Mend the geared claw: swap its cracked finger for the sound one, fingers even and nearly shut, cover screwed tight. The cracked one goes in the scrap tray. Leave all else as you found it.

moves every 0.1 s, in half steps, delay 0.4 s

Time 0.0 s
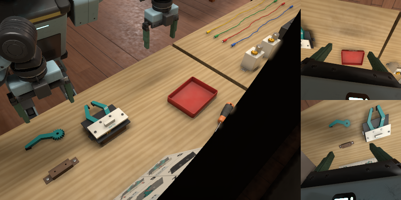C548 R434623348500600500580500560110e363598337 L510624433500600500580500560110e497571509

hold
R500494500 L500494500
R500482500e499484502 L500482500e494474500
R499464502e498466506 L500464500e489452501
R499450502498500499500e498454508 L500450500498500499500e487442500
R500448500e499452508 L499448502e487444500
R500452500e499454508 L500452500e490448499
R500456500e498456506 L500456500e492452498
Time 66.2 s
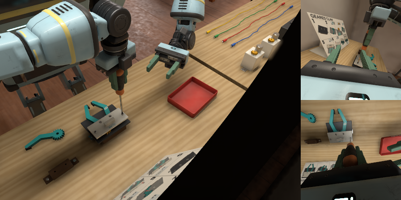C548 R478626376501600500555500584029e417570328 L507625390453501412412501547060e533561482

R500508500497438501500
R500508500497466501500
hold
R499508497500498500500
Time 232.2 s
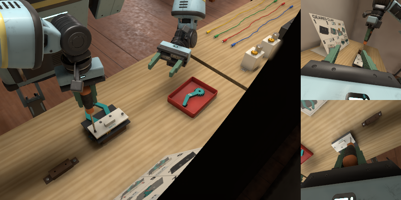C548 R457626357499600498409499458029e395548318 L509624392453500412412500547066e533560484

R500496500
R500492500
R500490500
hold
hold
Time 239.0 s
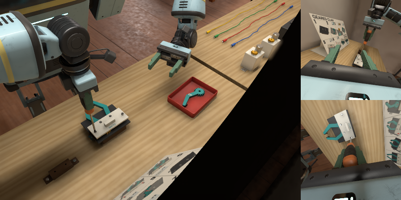C548 R457626357501600499549499413029e394561312 L509624392453500412412500547066e532560483

R501506503500606500500
R497506501501604498500e500474513
R499506502501584498500
R503506499502560501500
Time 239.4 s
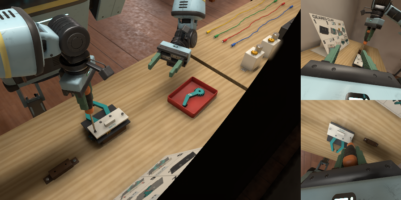C548 R457626357500600499473499404029e395556314 L509624392453500412412500547066e532560483

R503506499502534501500
hold
hold
R500502500
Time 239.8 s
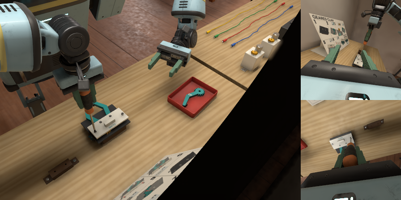C548 R457626357500600499416500445029e394551317 L509624392453500412412500547066e532560483

R500498500500500500500
R500494500
R500490500
R500492500
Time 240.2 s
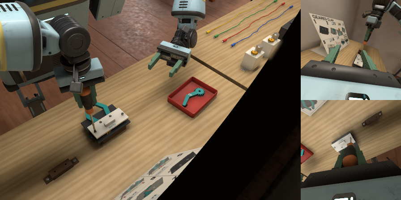C548 R457626357500600500409499458029e394550317 L509624392453500412412500547066e532560483

hold
hold
R500498500500478500500
R500498500500452500500
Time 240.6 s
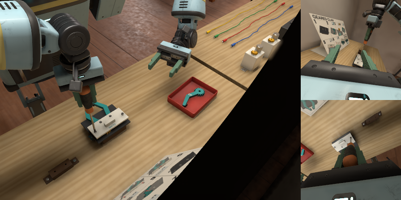C548 R457625357500600499409499458029e394549317 L509624392453500412412500547066e532560483

R499500502500426500500e501516492
R498500499500406500500
R498500499500396500500
R499500497500396500500
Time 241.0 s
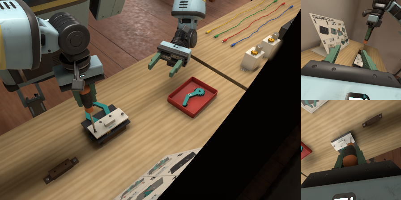C548 R457625357500600499412499453029e394550317 L509624392453500412412500547066e532560483

R499500497500396500500e501522492
R501500498500396500500
R498500499500394500500
R500500500500394500500e502520492
